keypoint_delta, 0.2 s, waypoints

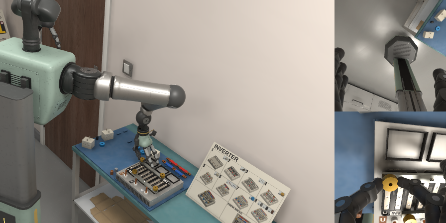R 31 1149 1530, 8 99 -7, 81 -11 -58, 17, tips 0 -18 144, 23 79 145, 0 16 146, -23 84 143. L -524 692 1795, 0 100 0, 94 0 -33, 126, tips 0 76 145, 23 -74 147, 0 -74 147, -23 -74 147. Base. Camera 1239, 7 49 87, 99 -14 0

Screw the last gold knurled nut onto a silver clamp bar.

R505501503511498492472501495t500524489i500500500m500464480r500505497 L500500500 B500500500
